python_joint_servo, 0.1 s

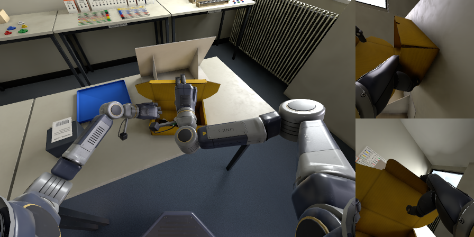R joints 18 73 -111 103 -26 -90 106, 564 -8 1058, 84 2 -54, 54 0 84, 63, tips 15 14 124, 23 92 125, 7 92 125, -10 40 65, -21 39 60. L joints 47 42 -70 79 72 -50 -94, 591 124 877, 64 -4 -77, 2 100 -4, 4, tips 15 -39 123, 20 -58 125, 5 -58 124, -12 -58 121, -28 -58 109. Torso joints 605. Base. Head 0 52. Camera 104 0 1460, 62 0 -78, 0 -100 0
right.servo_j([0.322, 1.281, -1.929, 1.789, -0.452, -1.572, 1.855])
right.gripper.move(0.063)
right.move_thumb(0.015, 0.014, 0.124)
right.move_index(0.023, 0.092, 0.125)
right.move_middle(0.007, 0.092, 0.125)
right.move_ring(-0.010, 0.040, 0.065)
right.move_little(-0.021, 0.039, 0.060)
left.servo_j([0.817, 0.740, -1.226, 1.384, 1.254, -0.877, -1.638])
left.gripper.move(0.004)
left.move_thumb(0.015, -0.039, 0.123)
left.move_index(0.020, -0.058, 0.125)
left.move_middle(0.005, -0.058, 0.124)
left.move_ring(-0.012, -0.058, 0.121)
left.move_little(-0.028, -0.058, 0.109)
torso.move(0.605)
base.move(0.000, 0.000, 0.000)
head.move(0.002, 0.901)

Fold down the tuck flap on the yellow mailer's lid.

right.servo_j([0.322, 1.278, -1.929, 1.772, -0.411, -1.542, 1.847])
right.gripper.move(0.045)
right.move_index(0.023, 0.066, 0.125)
right.move_middle(0.006, 0.066, 0.123)
right.move_ring(-0.010, 0.041, 0.066)
left.servo_j([0.824, 0.726, -1.227, 1.379, 1.261, -0.862, -1.671])
left.gripper.move(0.000)
left.move_thumb(0.019, -0.070, 0.107)
left.move_index(0.020, -0.041, 0.117)
left.move_middle(0.005, -0.051, 0.121)
left.move_ring(-0.012, -0.054, 0.120)
left.move_little(-0.028, -0.056, 0.108)
torso.move(0.604)
head.move(0.004, 0.898)
